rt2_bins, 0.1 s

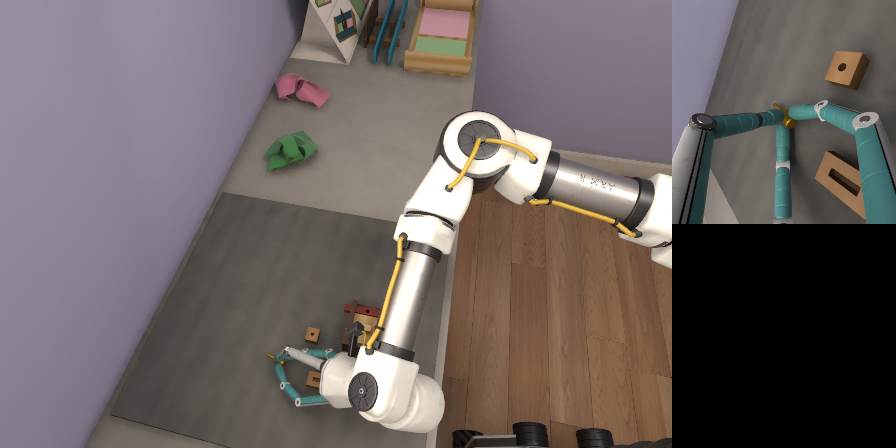R 706 -110 24, 75 -33 -57, -52 23 -82, 8, tips 0 -6 199, 12 6 199, -11 5 199. Camera 548 173 846, 9 -59 -80, -99 -10 -3

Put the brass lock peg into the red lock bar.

0 128 128 130 128 128 128 255 128 128 128 128 128 128 128 128 128
